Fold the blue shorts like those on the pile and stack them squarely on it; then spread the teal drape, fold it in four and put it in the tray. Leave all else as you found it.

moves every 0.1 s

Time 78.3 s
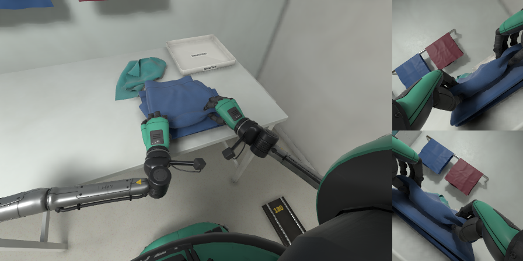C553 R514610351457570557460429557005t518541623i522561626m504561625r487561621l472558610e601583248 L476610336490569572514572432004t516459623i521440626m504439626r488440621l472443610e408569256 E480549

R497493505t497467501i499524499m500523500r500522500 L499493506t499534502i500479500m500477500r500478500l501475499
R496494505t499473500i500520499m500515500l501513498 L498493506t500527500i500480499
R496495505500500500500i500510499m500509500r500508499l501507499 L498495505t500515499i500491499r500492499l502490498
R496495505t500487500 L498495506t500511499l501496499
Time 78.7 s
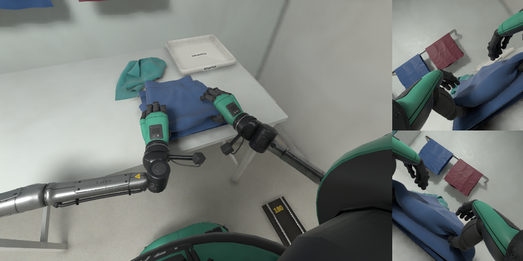C553 R513607354457570557460428557058t515512624i521586625m504584625r487585622l472585610e601583252 L475607338490569572514572432059t516489624i521415626m504415625r488415622l472414610e407568257 E480549

R497495505t500489499l500503499 L499495506t499508499
L499496504t499506500
hold
Rt500497500 Lt499501500
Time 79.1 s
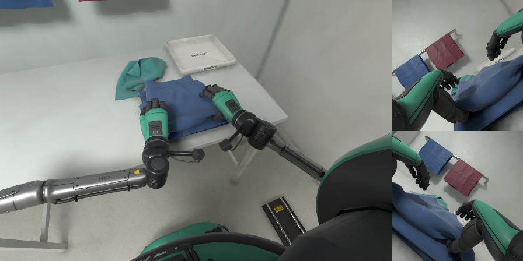C553 R512606355457570557460428557066t515504624i521586625m504585626r487586622l472588609e602582254 L475605340490569571514572432067t515496624i521415625m504415625r488415621l473412609e407567257 E480549

Rt500498500 Lt499499500
Rt500499501 Lt499498500
R500499499t500500501 L500499499t500497500
R501496497 L501496497t500497500
R502494494t500501500 L503494494t500497501
R504494489t500502500 L505494489
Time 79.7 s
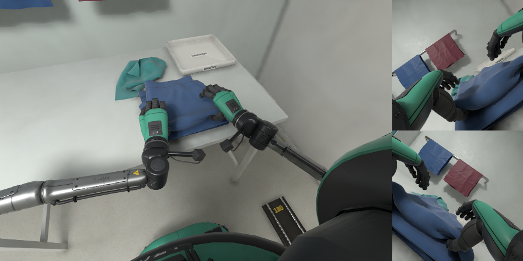C553 R512604354457570557460428557066t515505625i521586625m504586626r487586622l472588609e603581253 L475604338490569571514572432064t515493624i521415625m504415625r488415621l473412609e407567256 E480549

R506496484t500503500 L506496483t500498500e500501499
R507496480 L507497479e500502499
R508496480t500502500 L508496480
R507495482 L507495482
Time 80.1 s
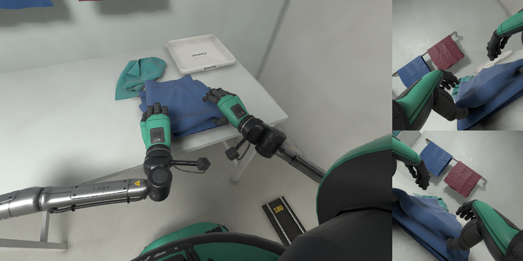C553 R515603347457570557460428557063t515507625i521586625m504586626r487586622l472588609e605579245 L478603331490569572514572432062t515492624i521415625m504415625r488415621l473412609e407568256 E480549

R505492486 L504491486
R504487489 L500487488
R505483492 L498483490
R504481495 L496481491e493492500
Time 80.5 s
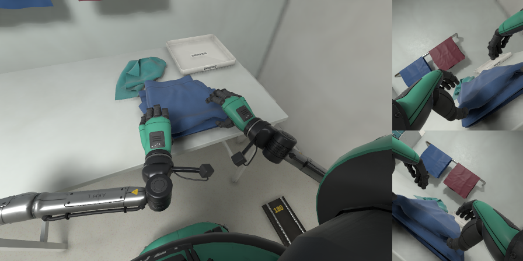C553 R517598342457570558460428557062t515508625i521586625m504586626r487586622l472588609e608575241 L479598326490569571515572432062t515491624i521415625m504415625r488415621l473412609e405568255 E480549

R504482497 L496482493
R503485499e510487506 L496485496
R502489500 L496490498
L498494499
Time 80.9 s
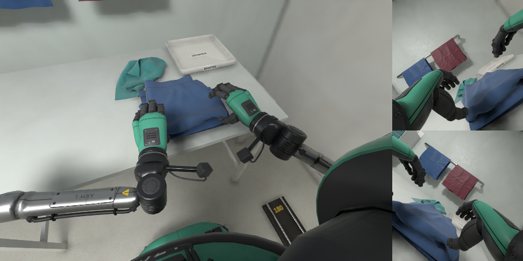C553 R519592341457570557460428557062t515508625i521586625m504586626r487586622l472588609e612570243 L477592324490569571515572432062t515491624i521415625m504415625r488415621l473412609e403565255 E480549

hold
hold
hold
B501502500
B505509500
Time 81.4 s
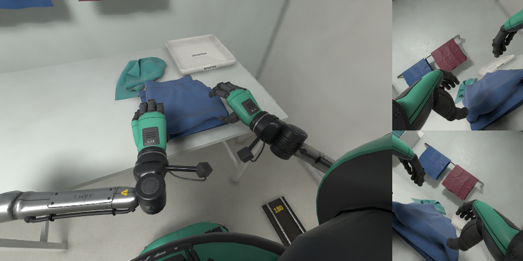C553 R519592341457570557460428557062t515508625i521586625m504586626r487586622l472588609e612570243 L477591324490569571514572432062t515491624i521415625m504415625r488415621l473412609e402565254 E480549

B510521501
B516533501
L494501501 B521543502
B526551502
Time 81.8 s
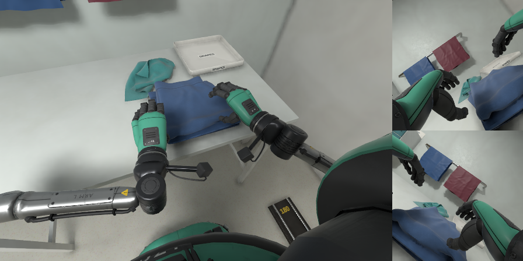C553 R518592341457570557460428557062t515508625i521586625m504586626r487586622l472588609e611570243 L477591324490569571514572432062t515491624i521415625m504415625r488415621l473412609e402565255 E480549

B529557503
B531561502
B531562503
B530561503
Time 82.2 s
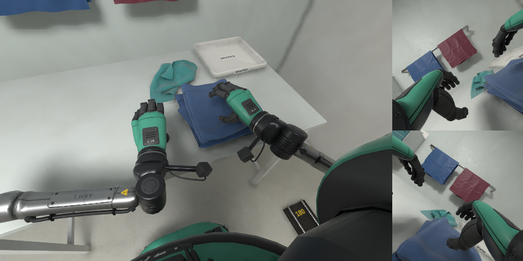C553 R518592341457570557460428557062t515508625i521586625m504586626r487586622l472588609e608570243 L477592324490569571514572432062t515491624i521415625m504415625r488415621l473412609e399565255 E480549

B528557503
B525551502
B521542501
B516531501
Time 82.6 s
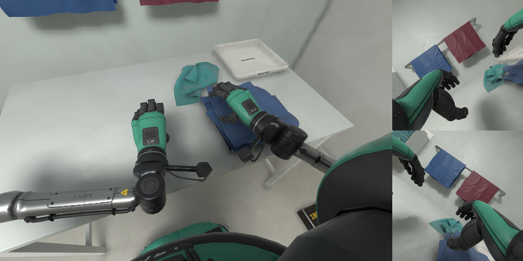C553 R519592341457570557460429557062t515508625i521586625m504586626r487586622l472588609e613570243 L477592324490569571515572432062t515491624i521415625m504415625r488415621l473412609e404565254 E480549

B510519501
hold
hold
hold
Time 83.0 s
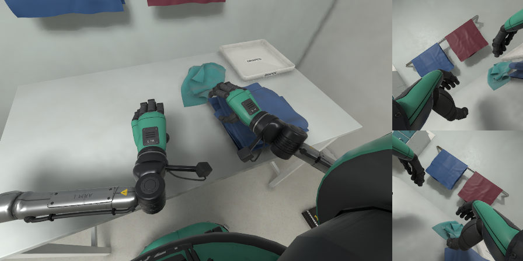C553 R519592341457570557460428557062t515508625i521586625m504586626r487586622l472588609e612570243 L477592324490569571515572432062t515491624i521415625m504415625r488415621l473412609e403565254 E480549

hold
hold
hold
hold
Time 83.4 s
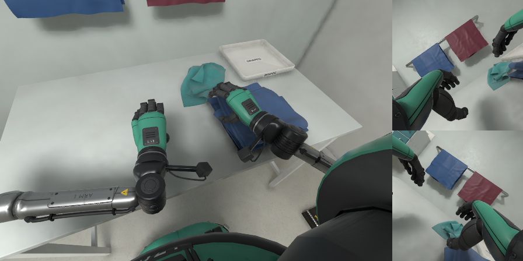C553 R519592341457570557460428557062t515508625i521586625m504586626r487586622l472588609e612570243 L477592324490569571515572432062t515491624i521415625m504415625r488415621l473412609e403565254 E480549

hold
R494498507500502500500r500499500l500499500 L498499499498500499500t500495500i500504500m500504500r500504500l500503500
R486496516499505500500t500505500i500497500m500498500 L493498498497501499500t500494500i500505500m500505500r500505500l500504500
R479494527499508500500t500501500i500499500m500499500 L488497498495501498500i500505500m500505500r500505500l500504500
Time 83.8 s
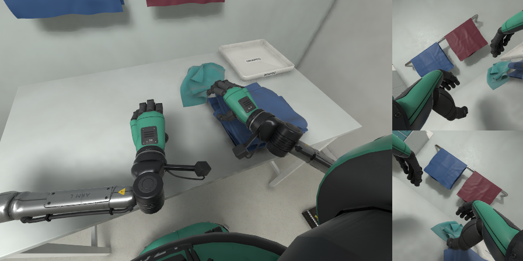C553 R516591344459570558462428559061t515509625i521585625m504585626r487585622l472587609e610573247 L476591323491571570515571431055t515488624i521418625m504418625r488418621l473415610e401564254 E480549

R476494534499510501500t500504500i500497500m500498500 L485497498493501497500t500496500i500505500m500505500r500505500l500503500
R474495541499512501500t500499500i500501500m500500499 L484497497491502496500t500497500i500502500m500501500l500504500
R475496544499513501500i500501500 L483497497490502496500t501487498i499507499m500504499
R476496545498514501500i500501500m500501500e453527538 L482497497490502496500t500499500i500501500m500501500e480484486
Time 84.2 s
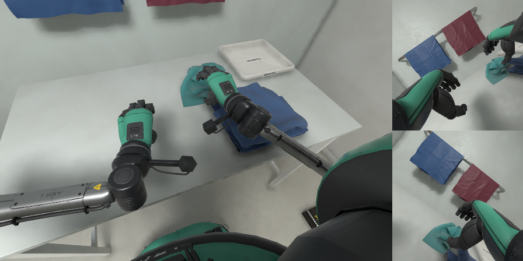C553 R507589359467571563472429565058t515510625i521584625m504584625r487585622l472587609e598584263 L470591322496579562516561423045t515482624i521422625m504422625r488422622l473420610e394560248 E480549

R479498545498514501500 L482498497490502496500t500491499i500506499m500505499e482483486
R482500545499513500500 L483498498489503497500t499505501i500498500m500500501
R486504544500512499500 L484499498487505498500
R493513545500512498500 L485500499486507500500i500497501
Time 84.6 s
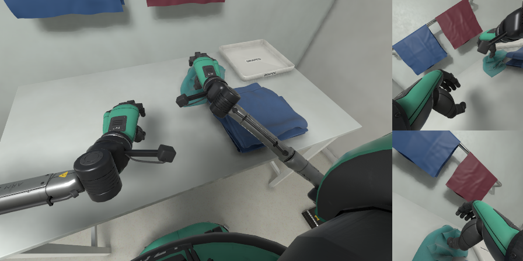C553 R500589378479572566484430570060t515510625i521585625m504585625r487585622l472587609e579591275 L463591321501587549515548414042t515481624i521424625m504424626r488422622l473420609e387554243 E480549

R501524547500511497500 L486502499485509501500m500499500
R506532545501511497500 L487504500485509502500
R507535539501510497500e470502512 L489505502485509502500
R504532529 L491506503486509503500
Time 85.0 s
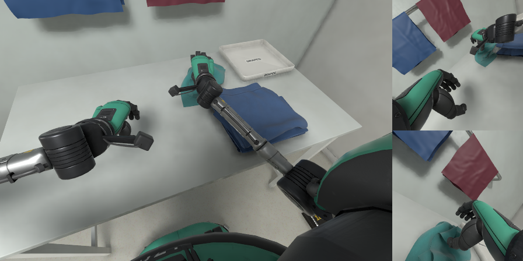C553 R501600395492572569492431572060t515510625i521585625m504585625r487585622l472587609e564593281 L458593320504596529504529404045t514483624i521423626m504423626r488422622l473420610e383546239 E480549

R502527521 L494506503488509504500
R502521513500501500500 L496505502491507504500
R501515507 L498504502493505503500e501490506
R500508503 L499502501496503502500
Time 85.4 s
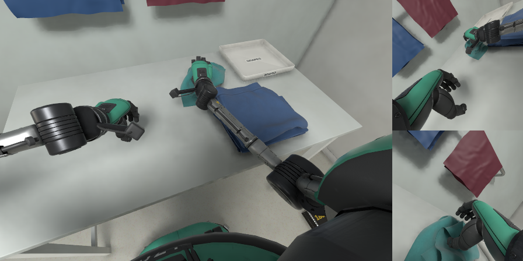C553 R501609402494572569493431572060t515510625i521585625m504585625r487585622l472587609e559593283 L456595320502599515493515401045t514483624i521423626m504423626r488422622l473420610e383542241 E480549

hold
hold
hold
R500501502
R500501505
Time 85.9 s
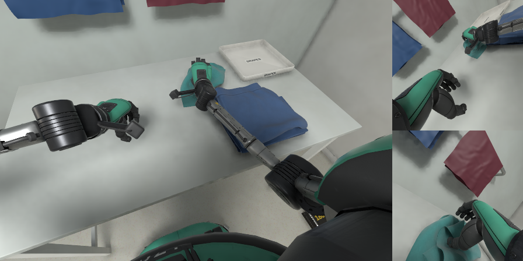C553 R501610402494572569493431572060t515510625i521585625m504585625r487585622l472587609e559593284 L456595321501599514492514401045t514483624i521423626m504423626r488422622l473420610e383542241 E480549

R499501509
R498501512
R497501513
R498500513
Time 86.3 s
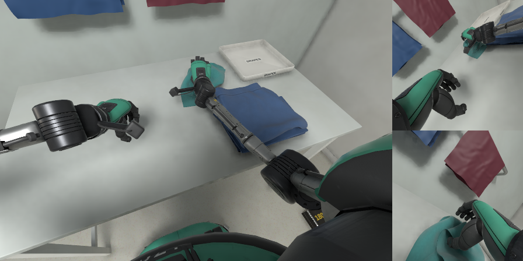C553 R500610407494572569493431572060t515510625i521585625m504585625r487585622l472587609e556591287 L456595321501599514492514401045t514483624i521423626m504423626r488422622l473420610e383542241 E480549

R499500510
R499499508
R500500504
hold
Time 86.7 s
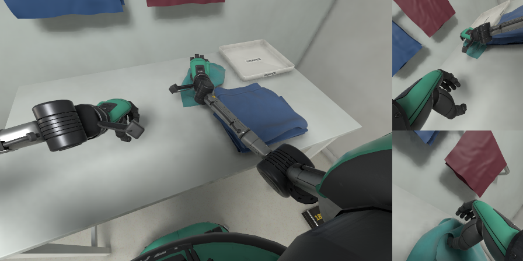C553 R500610410494572569493431572060t515510625i521585625m504585625r487585622l472587609e554590289 L456595321501599514492514401045t514483624i521423626m504423626r488422622l473420610e383542241 E480549

hold
hold
R500501498501500500500t500503500i500497500m500497500r500497500l500496500
R501503496t500504500i500495500m500495500r500495500l500494500
R501504495t500504500i500495500m500495500r500495500l500494500
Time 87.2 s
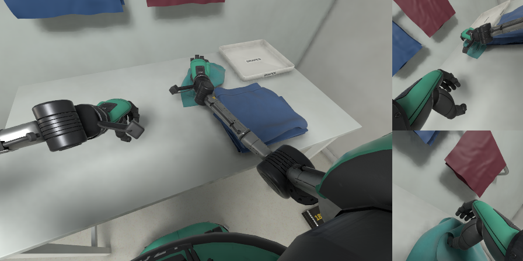C553 R500611410494572570493430571055t515512625i521582625m504582625r487582622l472583609e554590288 L456595321501599514492514401045t514483624i521423626m504423626r488422622l473420610e383542241 E480549

R502504496t500504500i500495500m500495500r500495500l500494500
R502505496t500504500i500495500m500495500r500495500l500494500
R501505495t500504500i500495500m500495500r500495500l500494500
R501504495t500504500i500495500m500495500r500495500l500494500
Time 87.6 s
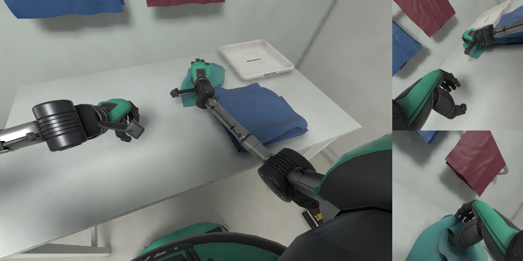C553 R501613408494572570493430571044t515516625i521576625m504576625r487576622l472575609e554591287 L456595321501599514492514401045t514483624i521423626m504423626r488422622l473420610e383542241 E480549

R501503496t500504500i500495500m500495500r500495500l500494500
R501502497t500504500i500495500m500495500r500495500l500495500
Rt500505500i500495500m500495500r500495500l500495500
Rt500505500i500495500m500495500r500495500l500495500
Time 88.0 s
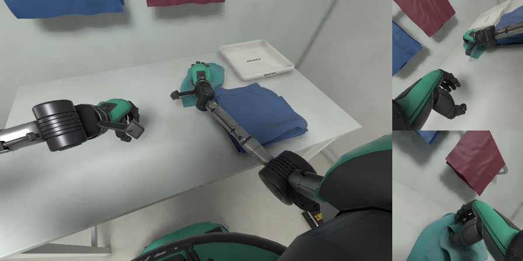C553 R501614407494572570494430571034t515521625i521570625m504570625r487570622l472569609e555592286 L456595321501599514492514401045t514483624i521423626m504423626r488422622l473420610e383542241 E480549

Rt500505500i500495500m500495500r500495500l500495500
Rt499505500i500495500m500495500r500495500l500495500
Rt499506500i500495500m500495500r500495500l500495500
Rt500506500i500495500m500495500r500495500l500495500
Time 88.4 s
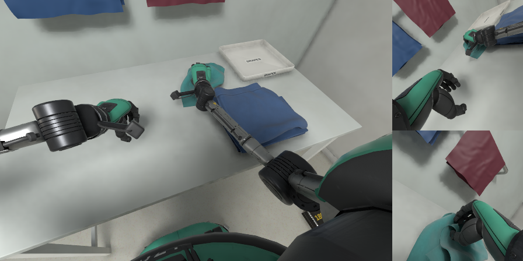C553 R501614407494572570493430571021t515527625i521564626m504564625r487564622l472562609e555592286 L456595321501599514492514401045t514483624i521423626m504423626r488422622l473420609e383542241 E480549

Rt500506500i500495500m500495500r500495500l500495500
Rt500506500i500494500m500495500r500495500l500495500
Rt500506500i500494500m500495500r500495500l500495500
Rt500506500i500494500m500495500r500495500l500495500
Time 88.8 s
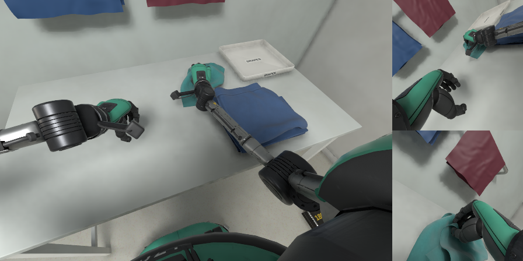C553 R501614407494572570493430571010t515533625i521558626m504559625r487559622l472557609e555592286 L456595321501599514492514401045t514483624i521423626m504423626r488422622l473420609e383542241 E480549

Rt500506500i500494500m500495500r500495500l500495500
R499500500t500506500i500493500m500494500r500495500l500495500
Rt500507500i500493499m500494500r500494500l501496500
Rt500509499i500493498m500494500r500494500
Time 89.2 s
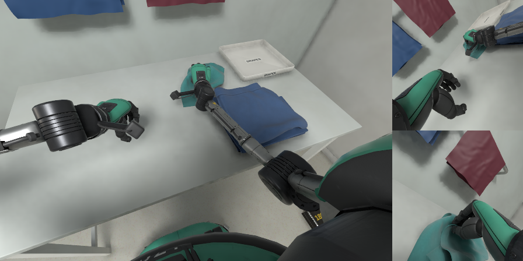C553 R501614407494572570493430571000t515537626i521553626m504552626r487552622l472550609e555592286 L456595321501599514492514401045t514483624i521423626m504423626r488422622l473420609e383542241 E480549

Rt501510497i499493498m500497499
Rt502522492i498486495m501493496l500499500
Rt504533485i498481491m501491494
Rt504535483i498479490m501490494
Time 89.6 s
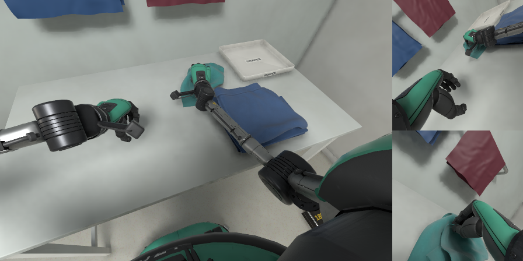C553 R501614407494572570493430571000t514540625i520552626m503551626r487547622l473549609e555592286 L456595321501599514492514401045t514483624i521423626m504423626r488422622l473420609e383542241 E480549

Rt505534484i499480491
hold
hold
hold
R501495500
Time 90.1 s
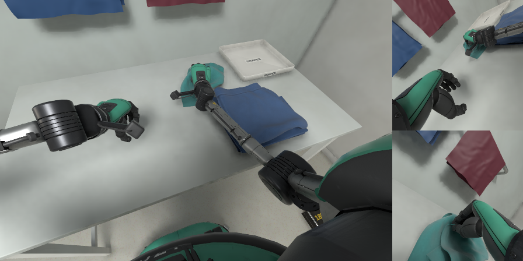C553 R501614407494572570493430571000t514542625i521552626m503551626r487547622l473549609e555592286 L456595321501599514492514401045t514483624i521423626m504423626r488422622l473420609e383542241 E480549

R501491500
R503485500
R504482501
R505478501e511496506
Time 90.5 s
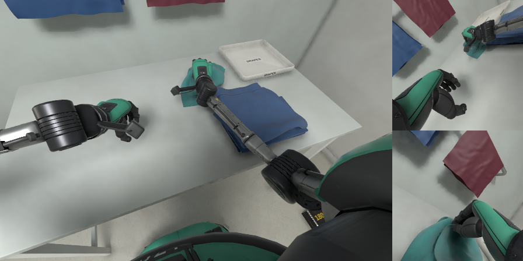C553 R502608407494572570493430571000t514542625i521552626m503551626r487547622l473549609e557591286 L456595321501599514492514401045t514483624i521423626m504423626r488422622l473420610e383542241 E480549

R506476501
R509476502499497500500
R510477503498492500500
R512477503498490500500
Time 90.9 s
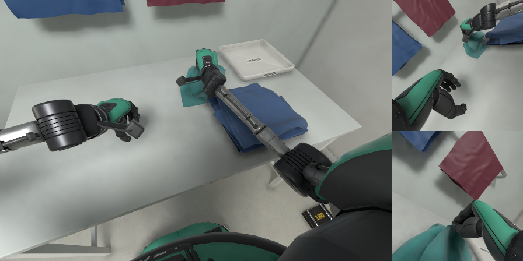C553 R505599408490573568489431572000t514542625i521552626m503551626r487547622l473549609e564588289 L456595321501599514492514401045t514483624i521423626m504423626r488422622l473420610e383541241 E480549

R514477503499489500500
R515478503499489500500
R515479504498489500500
R515478505498489500500
